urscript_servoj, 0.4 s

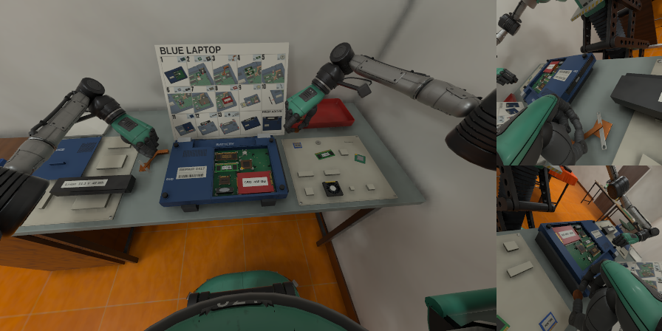R joints 89 41 -88 62 125 -85 -96, 549 -207 65, 1 5 -100, -38 92 4, 7, tips 17 32 106, 18 61 108, 6 45 63, -10 42 56, -22 42 51. L joints 67 31 -44 42 90 -109 -115, 536 276 2, -5 -8 -100, 52 85 -9, 0, tips 18 -39 105, 19 -51 107, 7 -44 68, -10 -41 60, -22 -41 55. Torso joints 236. Base. Head -6 46. Camera 137 -8 453, 59 -7 -80, -10 -100 1
servoj([1.5528, 0.7240, -1.5283, 1.0755, 2.1865, -1.4897, -1.6837]) # right
rq_move(238) # right
set_thumb([0.017, 0.032, 0.106]) # right
set_index([0.018, 0.061, 0.108]) # right
set_middle([0.006, 0.045, 0.063]) # right
set_ring([-0.010, 0.042, 0.056]) # right
set_little([-0.022, 0.042, 0.051]) # right
servoj([1.1776, 0.5381, -0.7693, 0.7251, 1.5622, -1.8982, -2.0103]) # left
rq_move(255) # left
set_thumb([0.018, -0.039, 0.105]) # left
set_index([0.019, -0.051, 0.107]) # left
set_middle([0.007, -0.044, 0.068]) # left
set_ring([-0.010, -0.041, 0.060]) # left
set_little([-0.022, -0.041, 0.055]) # left
set_torso([0.236])
set_base([0.000, 0.000, 0.0000])
set_head([-0.0999, 0.7982])

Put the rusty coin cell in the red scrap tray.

servoj([1.5384, 0.8615, -1.5268, 1.1023, 2.1741, -1.2163, -1.3951]) # right
rq_move(255) # right
set_thumb([0.018, 0.039, 0.103]) # right
set_index([0.019, 0.055, 0.105]) # right
set_ring([-0.011, 0.042, 0.056]) # right
set_little([-0.021, 0.041, 0.051]) # right
servoj([1.1770, 0.5395, -0.7688, 0.7279, 1.5627, -1.8986, -2.0090]) # left
set_thumb([0.018, -0.041, 0.105]) # left
set_index([0.020, -0.050, 0.106]) # left
set_ring([-0.010, -0.042, 0.060]) # left
set_little([-0.021, -0.041, 0.054]) # left
set_base([0.000, 0.000, -0.0001])
